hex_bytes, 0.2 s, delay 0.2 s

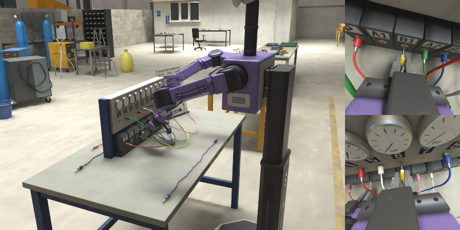R -125 528 1858, -58 77 27, 41 0 91, 15. L -175 660 1676, -58 77 27, 42 0 91, 15. Base. Camera 729, -1 30 95, 100 2 0

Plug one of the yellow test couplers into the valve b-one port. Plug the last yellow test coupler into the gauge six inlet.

800800800800800800FF0800800800800800800FEC800800800
